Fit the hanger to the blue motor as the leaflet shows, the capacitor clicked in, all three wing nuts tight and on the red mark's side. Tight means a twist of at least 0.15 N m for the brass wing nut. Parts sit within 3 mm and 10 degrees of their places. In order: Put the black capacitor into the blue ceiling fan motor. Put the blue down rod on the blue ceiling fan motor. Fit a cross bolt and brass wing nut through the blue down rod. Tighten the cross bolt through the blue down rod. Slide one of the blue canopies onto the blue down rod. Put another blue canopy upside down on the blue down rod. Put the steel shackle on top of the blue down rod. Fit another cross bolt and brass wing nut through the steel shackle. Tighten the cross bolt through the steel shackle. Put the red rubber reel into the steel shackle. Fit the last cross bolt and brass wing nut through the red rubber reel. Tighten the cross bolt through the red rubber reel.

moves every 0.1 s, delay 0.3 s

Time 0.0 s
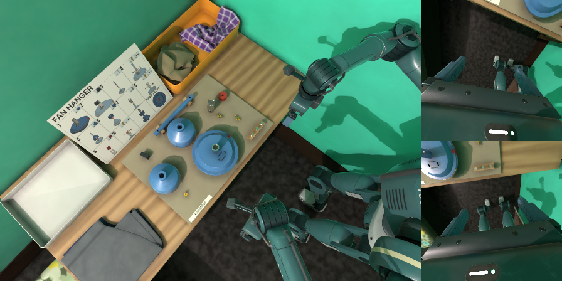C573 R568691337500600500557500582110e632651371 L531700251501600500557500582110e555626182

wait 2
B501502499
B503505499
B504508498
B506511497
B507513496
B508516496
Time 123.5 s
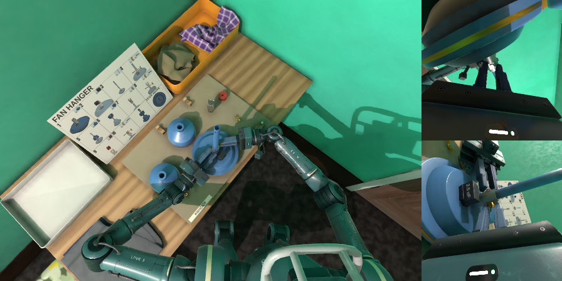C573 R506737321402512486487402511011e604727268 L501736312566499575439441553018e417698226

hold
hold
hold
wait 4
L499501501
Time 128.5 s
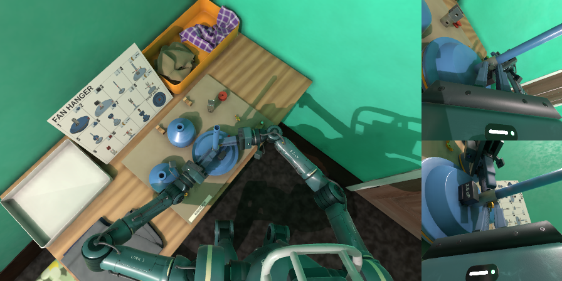C573 R505737321402512487487401511011e604727268 L501736312566499575543419461018e417698226

L500500500464501459500
L500500500465501459500
L500500500465500459500
L500500500466500462500
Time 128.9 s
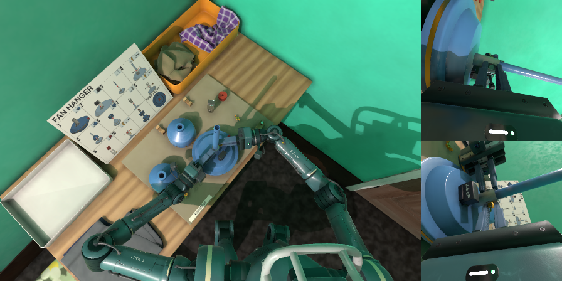C573 R505737321402512487487402511011e604727268 L501736312566499575495400504018e417698226

L501500500478500475500
hold
L500500500
L500500500500500500482
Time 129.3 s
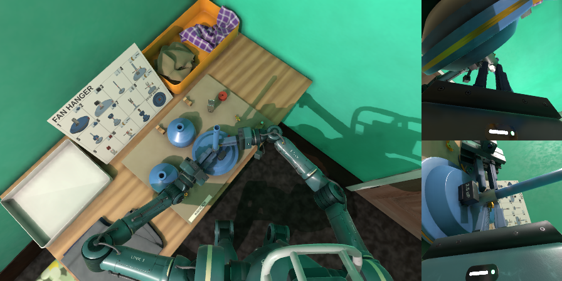C573 R505737321402512487487402511011e604727268 L501736312566500575441437551018e417699226

hold
hold
hold
hold
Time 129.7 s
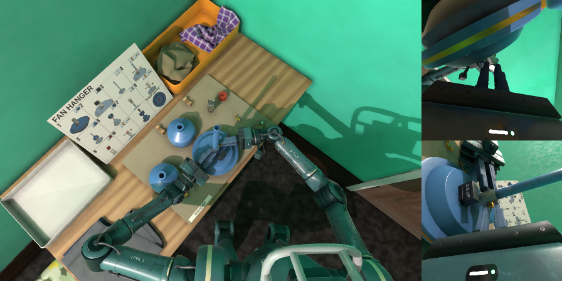C573 R505737321402512487487402511011e604727268 L501736312566499575439441553010e417699226

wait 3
L500500500512500514500
L500500500524500528500
L500500500530500535500e500497502
L500500500530500535500
L500500500531500535500
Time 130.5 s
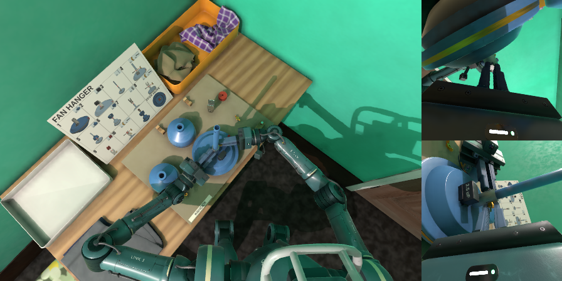C573 R505737321402512487487402511011e604727268 L501736312566499575443434549009e417699226

L500500500531500535500
L500499500531500536500
L500499500529499533500
L500499500519499521500
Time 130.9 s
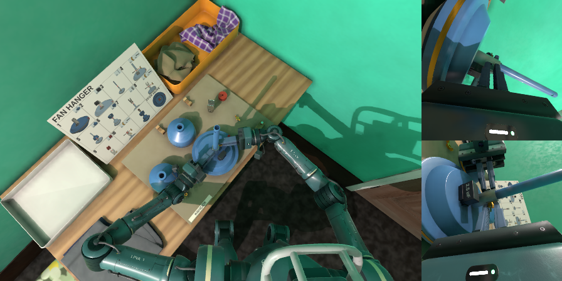C573 R505737321402512487487401511011e604727268 L501736312566499575484402513009e417698227

L500499500507500508500
hold
L500499500501500500500
hold
